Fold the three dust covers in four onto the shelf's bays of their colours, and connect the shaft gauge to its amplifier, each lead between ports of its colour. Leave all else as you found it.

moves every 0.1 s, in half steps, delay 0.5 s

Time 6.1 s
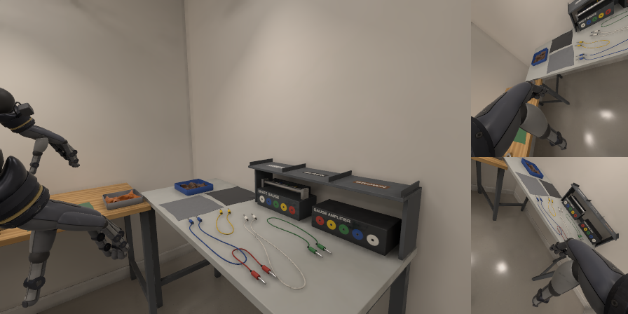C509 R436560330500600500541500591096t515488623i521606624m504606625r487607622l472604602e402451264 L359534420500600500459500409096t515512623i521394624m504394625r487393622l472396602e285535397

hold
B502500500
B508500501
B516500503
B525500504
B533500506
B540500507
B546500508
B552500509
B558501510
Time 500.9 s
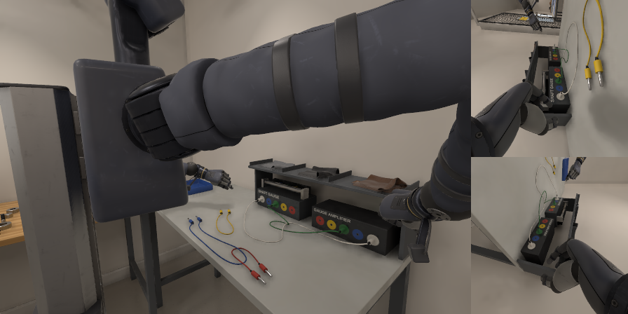C509 R605569379567561541448500586012t514528624i515566625m507543574r490540566l478539560e550490288 L489586528568562539435527571012t515472625i515434625m506456574r490459566l479461560e381550479

L511502471503482503500
L509500473501486501500e529362588
L502502480501486501500e545380575
L493506490504480504500e534434540
R500500500 L491508483506476505500
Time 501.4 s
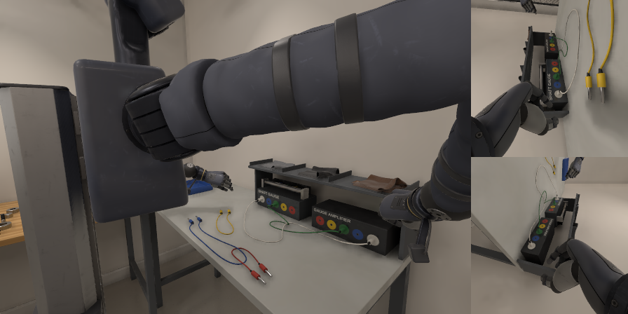C509 R605569379567561541448500586012t514528624i515566625m507543574r490540566l478539560e550490288 L489587521555563554420521557012t515472625i515434625m506456574r490459566l479461560e373539482

L492512476506474505500
L498514473504474507500
L502512474504474507500
L508510474504476507500
L509510476503476506500
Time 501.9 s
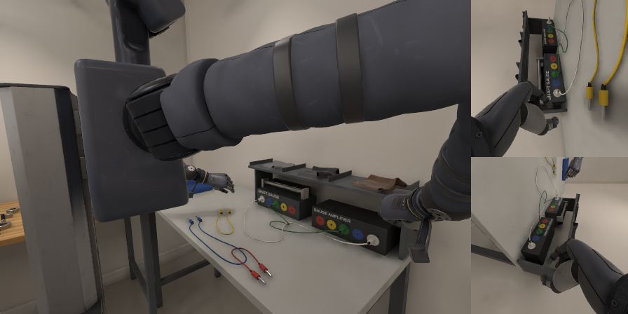C509 R606569379567562541448500586012t514528624i515566625m507543574r490540566l478539560e550490288 L490588516544563564412518543012t515472625i515434625m506456574r490459566l479461560e381517496

L508510477503476506500
L505514480502476507500
L505516483500476506500
L505518483500478506500
L505520486500478506500
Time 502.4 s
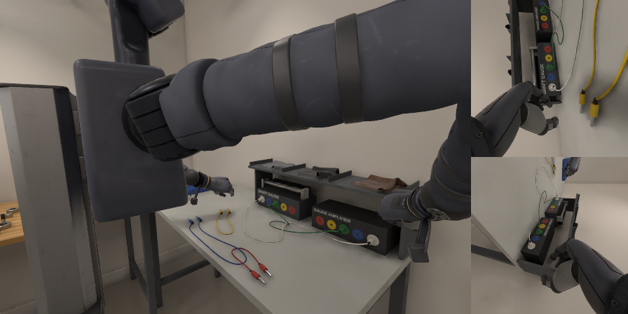C509 R606569379567561541448500586012t514528624i515566625m507543574r490540566l478539560e551490289 L489591510524562575403511522012t515472625i515434625m506456574r490459566l479461560e384529494

L507522487500478506500
L505522489500480506500
L505520489500482506500
L504520490500484506500
L504514493500488503500
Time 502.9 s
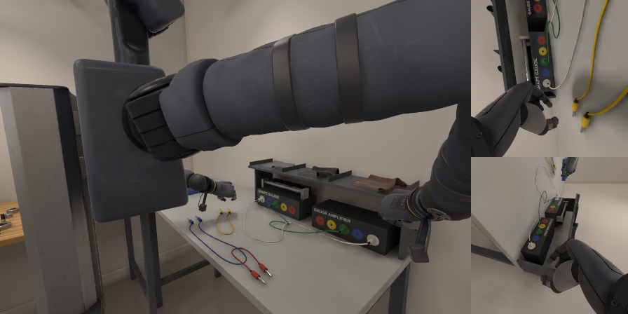C509 R605569379567561541448500586012t514528624i515566625m507543574r490540566l478539560e551490288 L490595505504562579400505501012t515472625i515434625m506456574r490459566l479461560e391544489

hold
hold
hold
L499504501
L500512503e503498503
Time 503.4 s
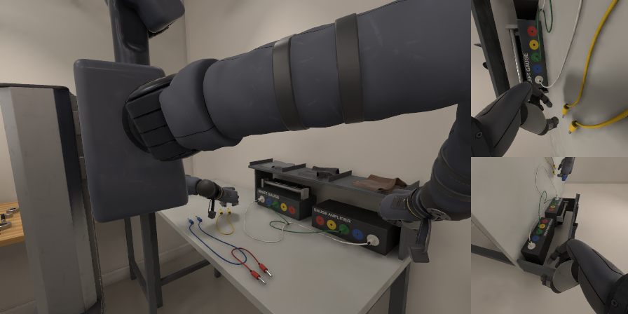C509 R605569379567561541448500586012t514528624i515566625m507543574r490540566l478539560e551490288 L491601502487562578401500484012t515472625i515434625m506456574r490459566l479461560e398555484

L503518503
L503518503
L500520503
L497520503
L497518503
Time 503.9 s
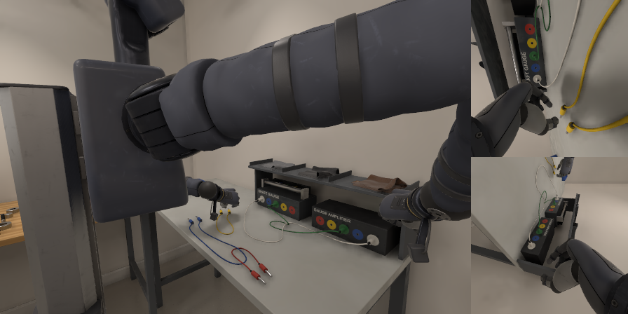C509 R605569379567561541448500586012t514528624i515566625m507543574r490540566l478539560e551490288 L491602502486562578402500482012t515472625i515434625m506456574r490459566l479461560e398555484

L497516503
hold
hold
hold
Lt500494500i500505500
